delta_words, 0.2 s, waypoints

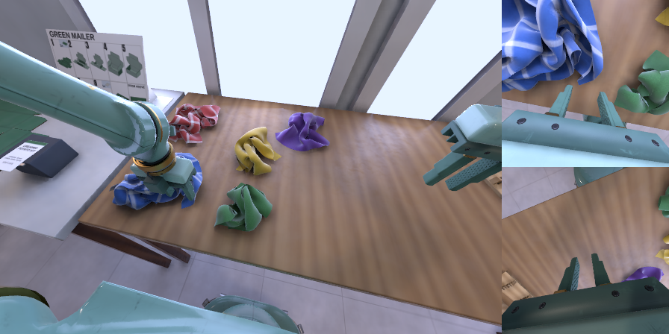R 329 240 160, 0 100 0, -95 0 31, 24. L -180 379 213, 0 100 0, 98 0 -20, 48. Base. Head 12 52. Camera 452, 0 79 62, 100 0 0

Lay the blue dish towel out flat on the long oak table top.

R right 0 L left 1 down 17 away 2 tipaway 0 close 3 B500500500 E501500
